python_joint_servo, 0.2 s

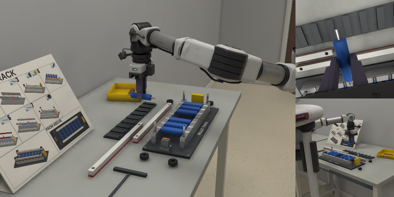R joints -30 107 86 85 74 95 -32, 784 -138 934, 1 0 -100, -42 -91 -1, 20. Torso joints 530. Base. Camera 812 1077 1354, -4 -94 -34, -100 4 -1
arm.servo_j([-0.523, 1.860, 1.504, 1.487, 1.298, 1.653, -0.555])
arm.gripper.move(0.020)
torso.move(0.530)
base.move(0.000, 0.000, 0.000)

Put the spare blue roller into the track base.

arm.servo_j([-0.672, 1.880, 1.445, 1.730, 1.249, 1.641, -0.658])
arm.gripper.move(0.000)
